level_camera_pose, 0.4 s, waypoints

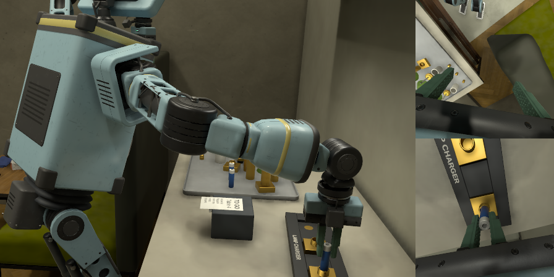R 273 471 797, 0 100 0, 99 0 -12, 17. L -246 170 1667, 0 100 0, -64 0 77, 110. Base. Camera 1382, 1 28 96, 100 -4 0
R568618449500600500599500488017 L438542667500600500436500577110 B500500500

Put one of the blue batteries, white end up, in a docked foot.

R568619449500600500599500488012
